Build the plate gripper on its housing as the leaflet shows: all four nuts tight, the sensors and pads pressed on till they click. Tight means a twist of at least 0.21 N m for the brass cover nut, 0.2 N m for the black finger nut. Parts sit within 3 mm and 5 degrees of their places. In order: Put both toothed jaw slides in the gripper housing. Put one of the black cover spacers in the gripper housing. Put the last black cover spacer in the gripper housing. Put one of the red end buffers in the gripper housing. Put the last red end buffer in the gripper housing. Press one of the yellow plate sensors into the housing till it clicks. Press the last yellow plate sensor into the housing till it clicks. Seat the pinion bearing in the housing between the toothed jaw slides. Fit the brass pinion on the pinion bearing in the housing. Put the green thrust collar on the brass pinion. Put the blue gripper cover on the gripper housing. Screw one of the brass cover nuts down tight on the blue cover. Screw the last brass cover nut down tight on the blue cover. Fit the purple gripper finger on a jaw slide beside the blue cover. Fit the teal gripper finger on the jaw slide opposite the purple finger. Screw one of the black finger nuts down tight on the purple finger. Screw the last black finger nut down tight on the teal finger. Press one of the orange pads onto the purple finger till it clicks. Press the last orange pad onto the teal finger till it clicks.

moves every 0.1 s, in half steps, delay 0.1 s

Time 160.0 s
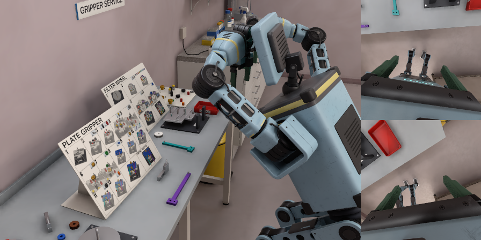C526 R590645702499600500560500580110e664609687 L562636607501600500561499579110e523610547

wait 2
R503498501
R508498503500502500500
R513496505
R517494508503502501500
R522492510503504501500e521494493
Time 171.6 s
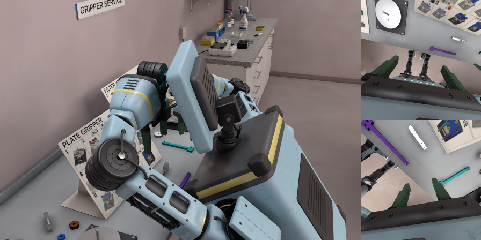C526 R502674560500600500431500572057e556645608 L479636484501600500535499594110e460610415

R423538467498450502492
R440538473500468502500
R459538481500484500500
R479530491
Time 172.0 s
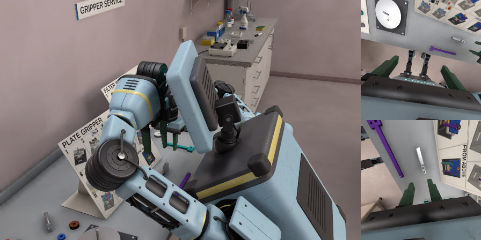C526 R486683553500600500410500543034e540646604 L479636484501600500535499594110e460610415

R494522497
R500512500500500502500
hold
hold
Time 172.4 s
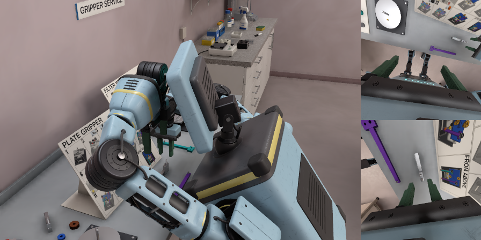C526 R483688552500600500409500540034e538648603 L479636484501600501535499594110e460610415

hold
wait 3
R496512501
R494526501500502500500
R496538499
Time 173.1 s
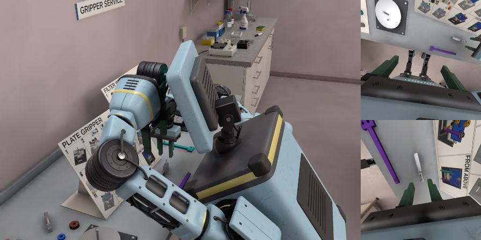C526 R482690552500600500409500541034e538649604 L479636484501600501535499594110e460610415

R498542498
R500544500
R500542500e504512503
R500532500
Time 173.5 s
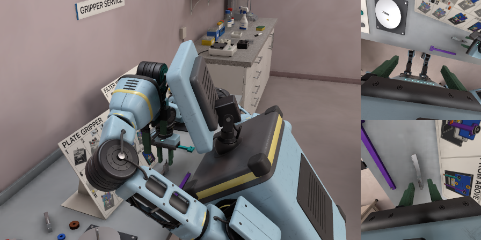C526 R482699551500600500409500541034e537653604 L479636484501600501535499594110e460610415

R500518500
R500508500
R500502500500500500466
hold
